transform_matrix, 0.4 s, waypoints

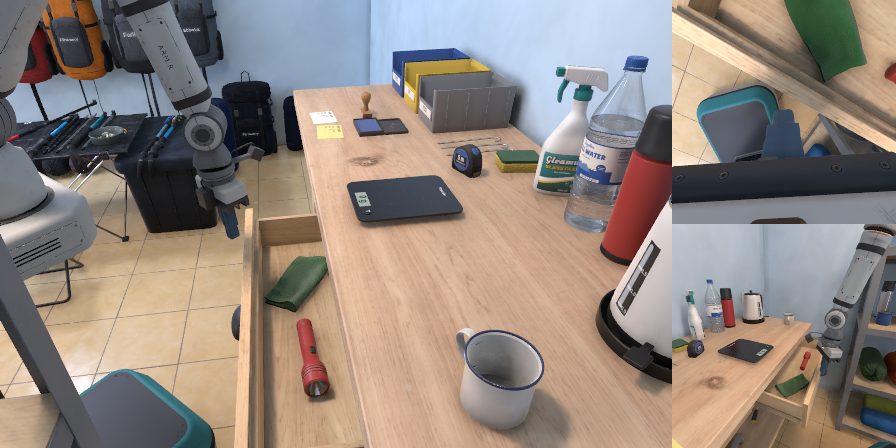R 336 -296 147, 5 -5 -100, -17 -98 4, 0. Camera -165 -954 665, 67 52 -54, 60 -80 -2
matrix: 0.984 -0.170 0.049 0.336 -0.168 -0.984 -0.054 -0.296 0.058 0.044 -0.997 0.147; gripper: 0.000

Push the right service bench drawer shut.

matrix: 0.978 -0.174 0.113 0.324 -0.160 -0.980 -0.116 -0.279 0.131 0.096 -0.987 0.064
